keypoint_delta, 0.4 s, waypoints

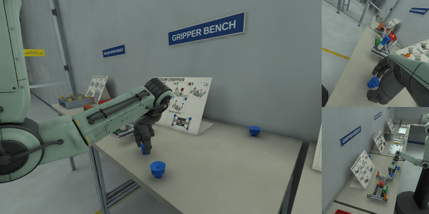R -86 309 567, 0 100 0, -42 0 91, 50, tips 20 21 148, 31 90 149, 8 91 149, -13 49 79. Base. Camera 1193, -2 26 97, 100 7 0

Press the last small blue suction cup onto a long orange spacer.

R501504500498499504502499496t500503501i500498500m501498501r500500500 B500500500
